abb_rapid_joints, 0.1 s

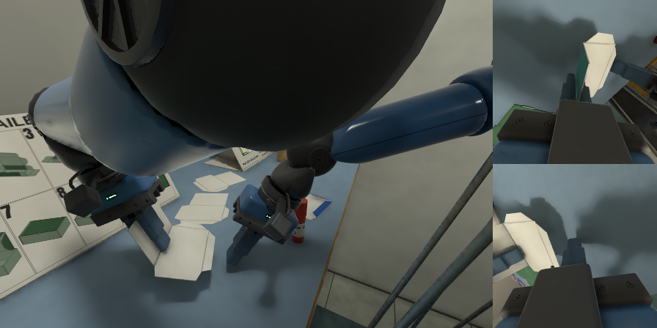R joints -52 -7 82 2 -41 87, 331 107 32, 33 44 -84, -49 -67 -55, 0. L joints 10 3 82 15 -101 -45, 395 213 74, -22 -30 -93, -55 -75 37, 4. Torso joints 801. Base. Camera 70 285 321, 73 -58 -35, -63 -78 -2
T_ROB_R: MoveAbsJ [-51.6,-7.2,81.5,1.6,-41.0,87.0], vmax, fine, tool0;
T_ROB_R: g_MoveTo 0.0;
T_ROB_L: MoveAbsJ [10.0,3.0,82.3,15.1,-101.0,-45.3], vmax, fine, tool0;
T_ROB_L: g_MoveTo 4.5;
Set_torso [801.2];
Set_base [0.0,0.0,0.0];

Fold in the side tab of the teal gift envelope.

T_ROB_R: MoveAbsJ [-51.8,-5.0,78.4,1.5,-40.1,87.2], vmax, fine, tool0;
T_ROB_R: g_MoveTo 1.1;
T_ROB_L: MoveAbsJ [10.0,3.0,81.9,15.1,-100.7,-45.4], vmax, fine, tool0;
T_ROB_L: g_MoveTo 0.1;
